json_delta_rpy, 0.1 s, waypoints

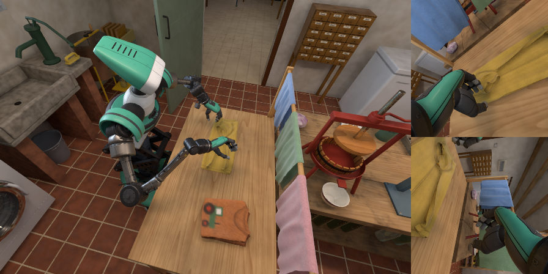R 595 -152 978, 76 -7 -64, 28 93 23, 30, tips 15 24 124, 21 69 125, 4 70 125, -12 70 121, -28 72 110. L 457 137 898, 0 0 -100, -100 -9 0, 30, tips 15 -24 124, 21 -69 125, 4 -70 126, -12 -70 122, -27 -72 109. Base. Camera 566 -710 1732, -11 64 -76, 97 23 5

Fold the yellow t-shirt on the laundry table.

{"right": {"position": {"x": -47.2, "y": -10.3, "z": -63.6}, "rotation": {"roll": 2.7, "pitch": 26.9, "yaw": 9.2}, "grip": 0.32, "thumb": {"thumb_x": 0.1, "thumb_y": -0.4, "thumb_z": -0.4}, "index": {"index_x": 0.0, "index_y": 0.8, "index_z": -0.1}, "middle": {"middle_x": -0.3, "middle_y": -0.1, "middle_z": 0.1}, "little": {"little_x": -0.3, "little_y": -0.7, "little_z": -0.3}}, "left": {"position": {"x": 0.0, "y": -0.1, "z": 0.3}, "thumb": {"thumb_x": -0.1, "thumb_y": 0.7, "thumb_z": 0.1}, "index": {"index_x": -0.1, "index_y": -0.7, "index_z": 0.3}, "middle": {"middle_x": 0.0, "middle_y": -0.3, "middle_z": -0.5}, "ring": {"ring_x": 0.4, "ring_y": 0.2, "ring_z": 0.3}, "little": {"little_x": 0.1, "little_y": 0.0, "little_z": 0.0}}, "base": {"forward": 0.5, "left": 0.0, "turn_left": 0.0}}
